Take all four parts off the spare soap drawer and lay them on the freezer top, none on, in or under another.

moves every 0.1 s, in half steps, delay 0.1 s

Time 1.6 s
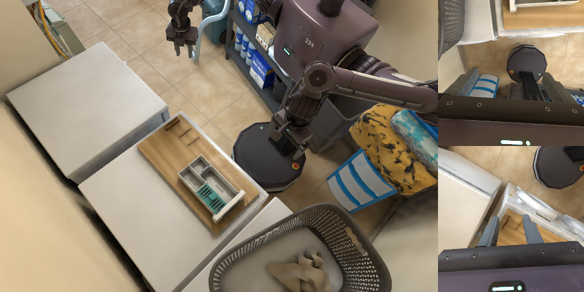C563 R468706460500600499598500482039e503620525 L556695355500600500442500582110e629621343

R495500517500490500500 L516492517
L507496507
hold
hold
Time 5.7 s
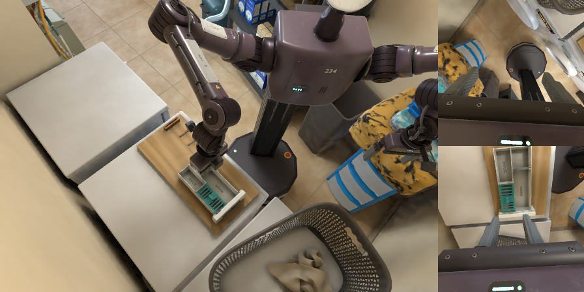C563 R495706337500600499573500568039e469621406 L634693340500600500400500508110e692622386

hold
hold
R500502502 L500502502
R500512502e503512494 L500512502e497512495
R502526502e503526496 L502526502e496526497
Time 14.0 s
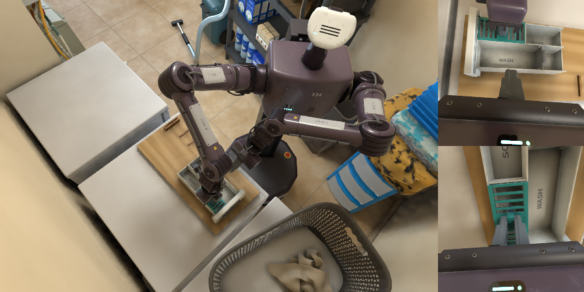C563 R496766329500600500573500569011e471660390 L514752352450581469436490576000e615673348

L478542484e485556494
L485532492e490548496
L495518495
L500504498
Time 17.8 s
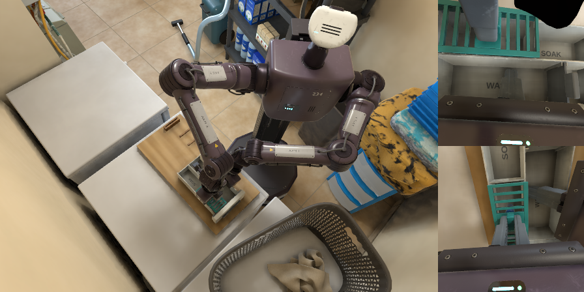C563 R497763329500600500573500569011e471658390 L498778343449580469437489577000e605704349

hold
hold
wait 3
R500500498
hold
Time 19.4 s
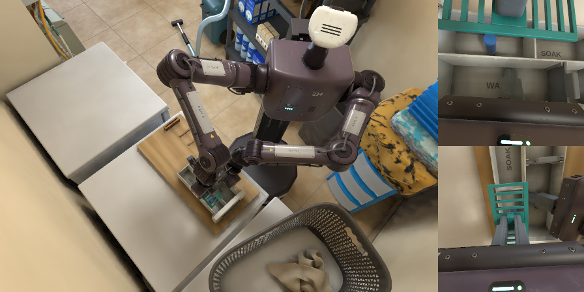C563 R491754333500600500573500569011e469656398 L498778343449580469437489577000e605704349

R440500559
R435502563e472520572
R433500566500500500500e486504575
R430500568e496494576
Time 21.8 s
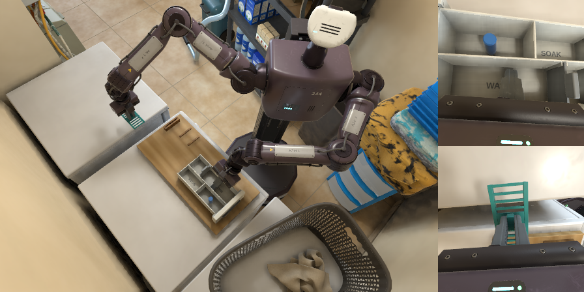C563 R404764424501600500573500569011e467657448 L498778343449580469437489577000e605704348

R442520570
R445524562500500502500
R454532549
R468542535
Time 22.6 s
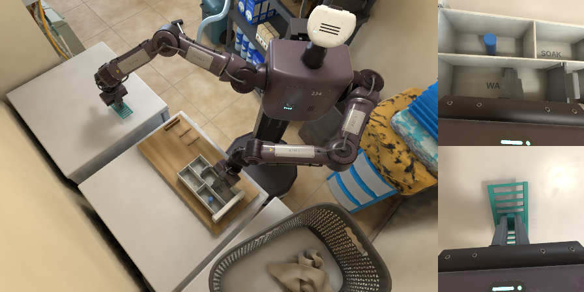C563 R386779444500600499573500569011e458674444 L498778343449580469437489577000e606704348

R502526500
R502518498
R502512500
hold
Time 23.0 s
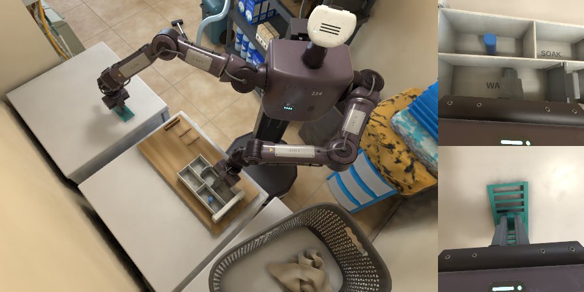C563 R386785444500600499572501569011e457677444 L498778343449580469437489577000e606704348

hold
R502510502500500500529
hold
hold
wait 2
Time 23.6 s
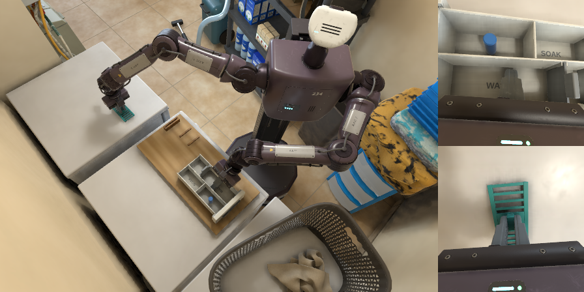C563 R386785444500600499572501569011e457678444 L498778343448580469437489577000e605704348

hold
hold
hold
hold
R506490503
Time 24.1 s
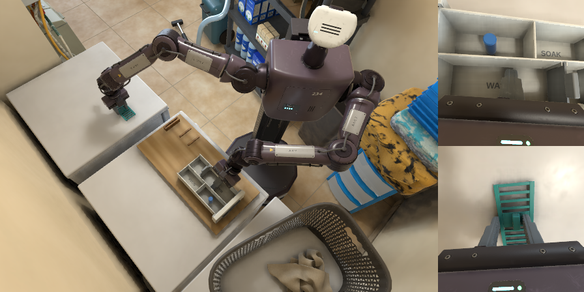C563 R385785444499600499573501569039e457678444 L498778343449580469437489577000e605704348

R506468503
R502440500
R505426495 L502516500
R520422479500492500500
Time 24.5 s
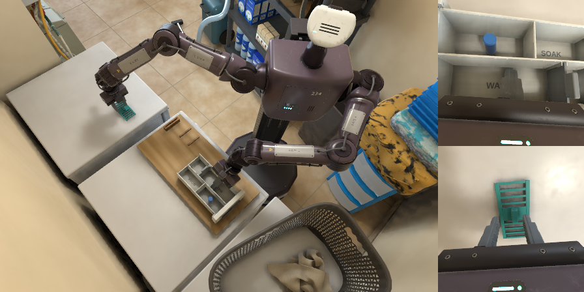C563 R386776444500600499573501569040e459673445 L498778343449580469437489577000e605704348

R537430459500484500500
R548450439500476498500
R557470424498472498500
R559484420500470498500
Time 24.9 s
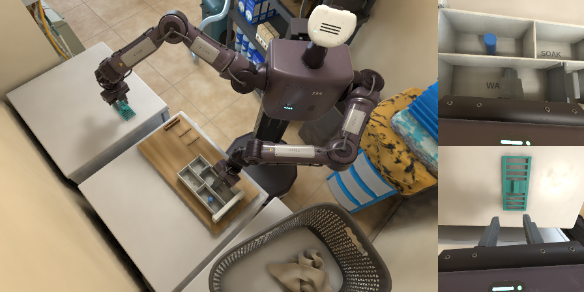C563 R395763433500600499562500578040e465660445 L498778343448580469437489577000e605704348

R559486420500470500500
R561486421498470500500
R565484423498470498500
R565484423500470498500
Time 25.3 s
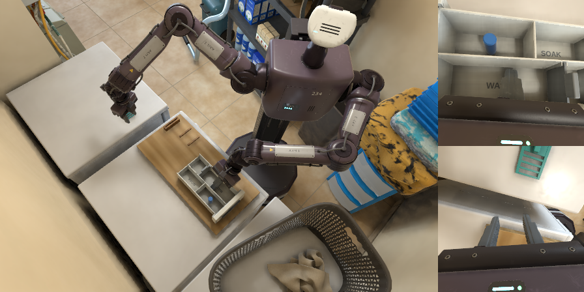C563 R408759416500600499542501591040e470652445 L498778343448580469437489577000e605704348

R563484421500470500500
R559486420500470500500e510480477
R559486420500470498500
R559486422500470498500
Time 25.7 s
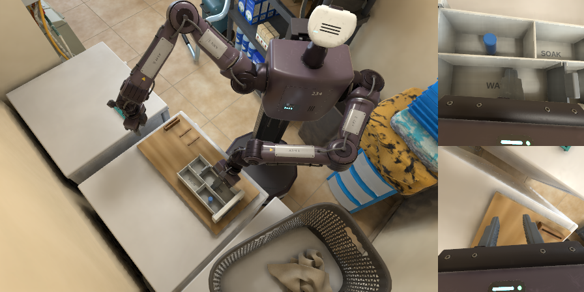C563 R422756398500600500520500598040e473647442 L498778343448580469437489577000e605704348

R563488423498470500500
R567488426498470500500e491508492
R569488426500472500500
R568490428500472500500
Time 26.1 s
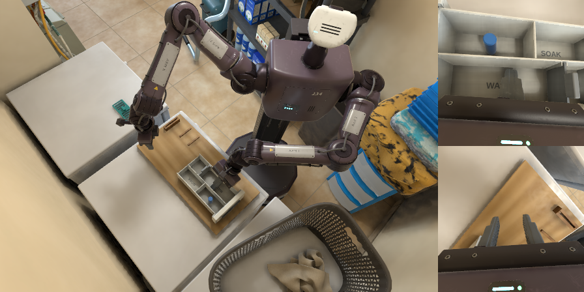C563 R436753381500600500497500600040e473645438 L498778343448580469437489577000e605704348

R570496432500472498500
R572498433498472498500
R572498433498474500500
R574498433500474500500
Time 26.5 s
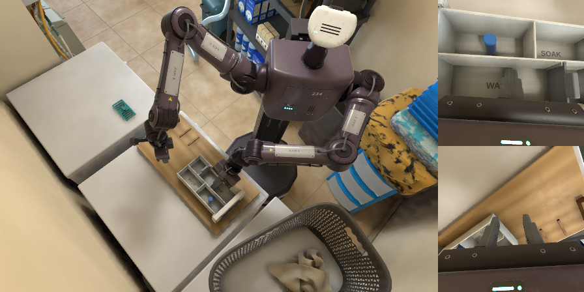C563 R452752365501600500476500597040e471646431 L498778343448580469437489577000e605704348

R574498431500474500500
R576498433498474500500
R577498435498474498500e499506443
R577496435500474498500e500510437
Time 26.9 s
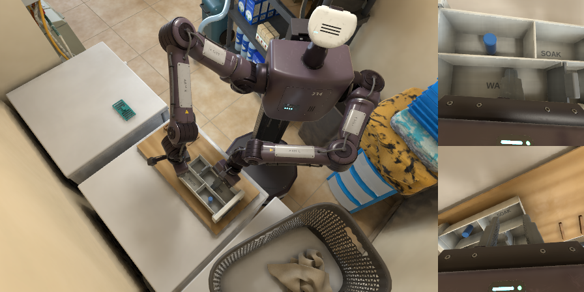C563 R468752350500600500457500590040e471646420 L498778343448580469437489577000e605704348

R575496435500474500500e503514434
R576498433498474500500e507514430
R575504435498474500500e509518429
R568518444498478500500e511522431
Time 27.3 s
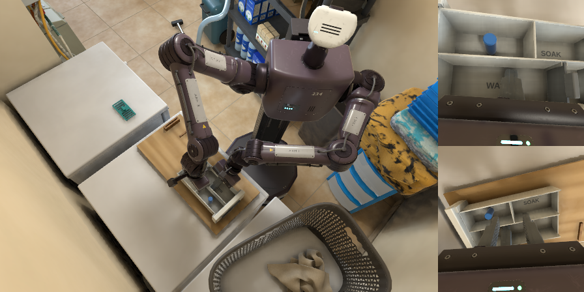C563 R485752336500600500440500580040e472648405 L498778343448580469437489577000e605704349

R559532459500482498500e508528440
R540542480
R523546496498498500500
R514538502
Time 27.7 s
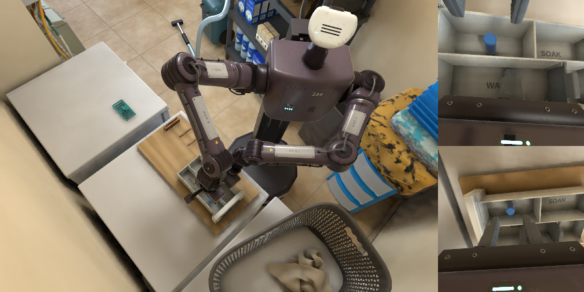C563 R496759328501600501432500573040e474654392 L498778343448580469437489577000e605704349

R510528504
R504514503
hold
R500500500
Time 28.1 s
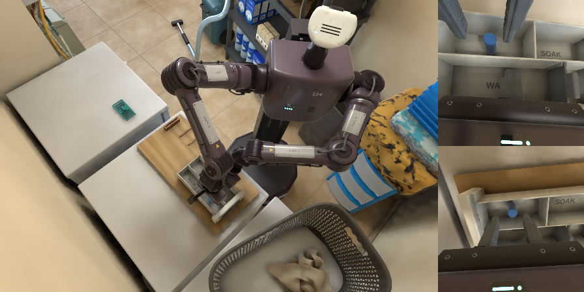C563 R498764329501600500432501573040e474656390 L498778343448580469437489577000e605704349

hold
R500502500
R496516501500498500500
R494530501
R494532501
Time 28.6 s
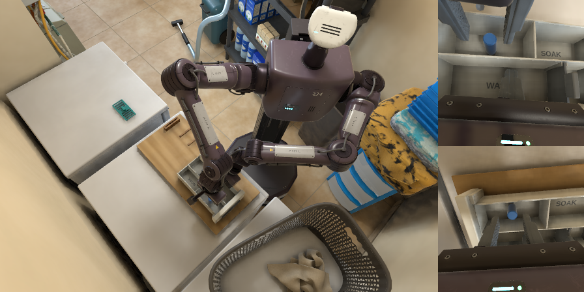C563 R497767329501600500431501572040e474657389 L498778343448580469437489577000e605704349

R498528502
R500524502
R500520502
hold
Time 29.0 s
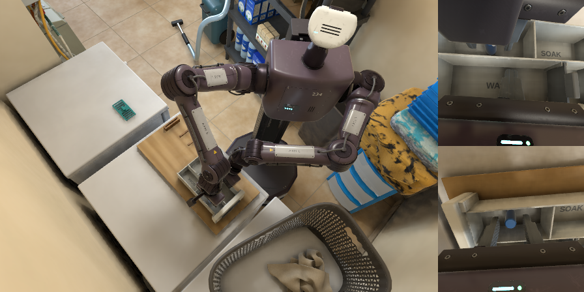C563 R496773329501600500431501572040e473659387 L498778343448580469437489577000e605704349

R502502500
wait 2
R500500500500500500460
hold
R500498500
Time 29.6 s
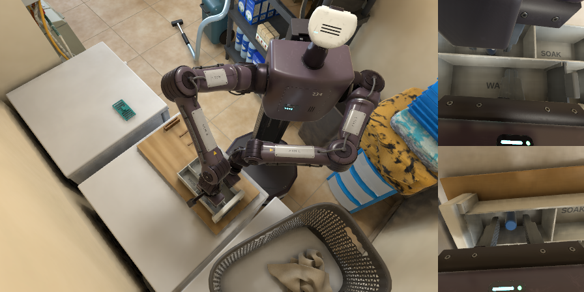C563 R496774329501600500431501572040e473660386 L498778343448580469437489577000e605704349

hold
hold
hold
hold
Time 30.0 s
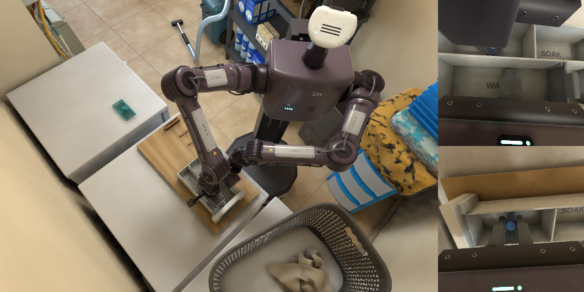C563 R496774328501600500431501572018e473660386 L498778343448580469437489577000e605704349

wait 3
R500496500
R500492500
R502488500
R502488500
R502490500
R502492500
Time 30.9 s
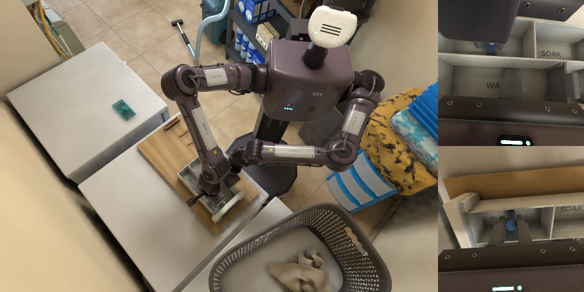C563 R496772328501600500431501572018e473659387 L498778343448580469437489577000e605704349

R502490500
R500490500
R500490500
R500490500
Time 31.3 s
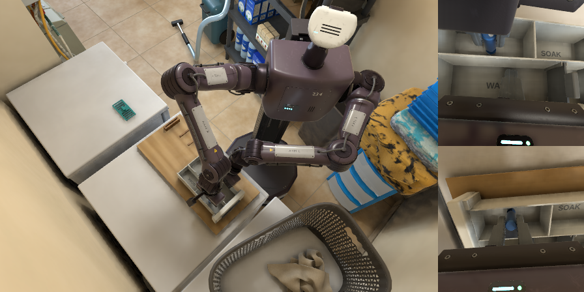C563 R496770328501600500431501572018e473658387 L498778343448580469437489577000e605704349

hold
hold
hold
R500490500
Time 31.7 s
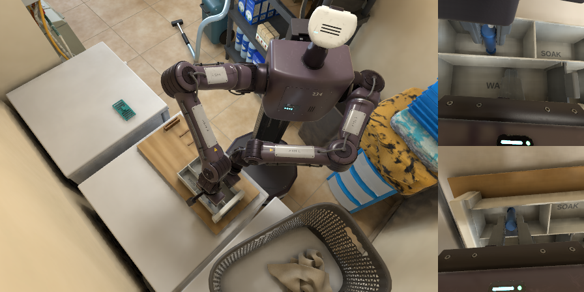C563 R496769328501600500431501572018e473658388 L498778343448580469437489577000e605704349

R502478500
R502472500e499494508
R500468500e492502511
R500462502e490504513
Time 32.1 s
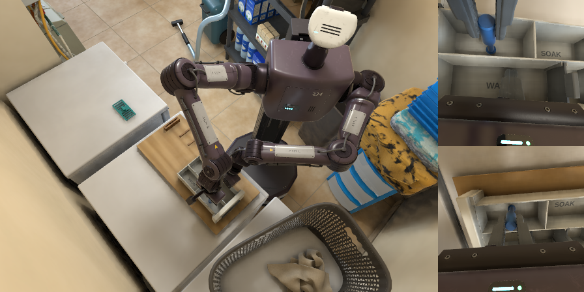C563 R496764328501600500431501572018e473657390 L498778343448580469437489577000e605704349

R500458502
R502460500
R502466500
R500480500
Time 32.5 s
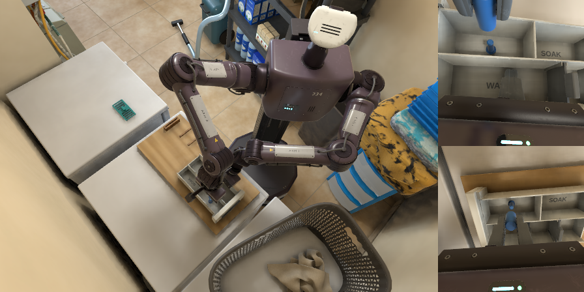C563 R497756328501600499431501572018e472655393 L498778343448580469437489577000e605704349

R500494500
hold
hold
R486498512500502500500
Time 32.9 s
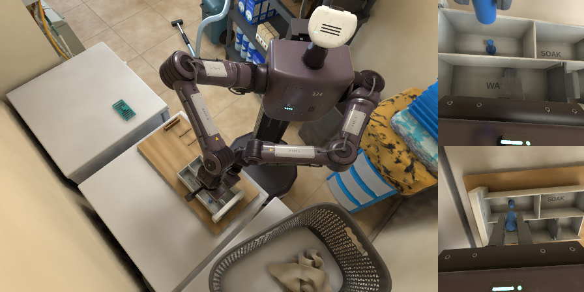C563 R496754328501600500431501572018e472654394 L498778343448580469437489577000e605704349

R472498524500504500500
R463498530500508500500
R455498537500508502500
R449496542500510502500e468522548
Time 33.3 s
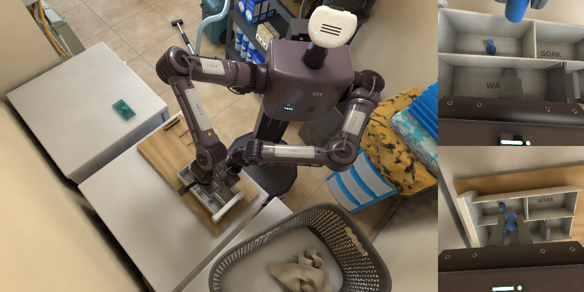C563 R490754333501600500434501575018e469655399 L498778343448580469437489577000e605704349

R442496547502512500500
R435496552502512500500e476516559
R428496555500512502500e488504565
R425496561500514502500e495492566
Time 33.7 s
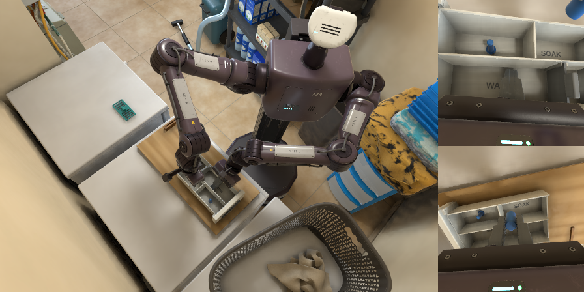C563 R476753344501600499441501581018e462660412 L498778343448580469437489577000e605704348

R427496563502514500500e498494564
R425498565502514500500
R423500565502516502500
R421498562500516502500e512488551
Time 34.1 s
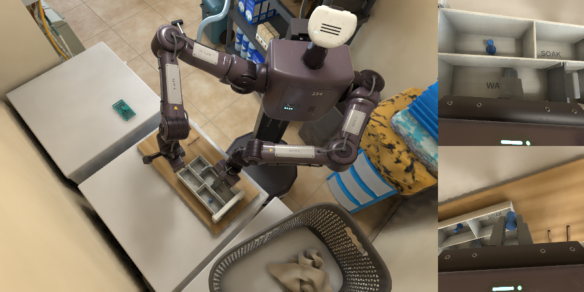C563 R459753358501600499450501587018e461660428 L498778343448580469437489577000e605704348

R421498562500514500500
R423502561502514500500
R424506559502514502500
R424508559500512502500
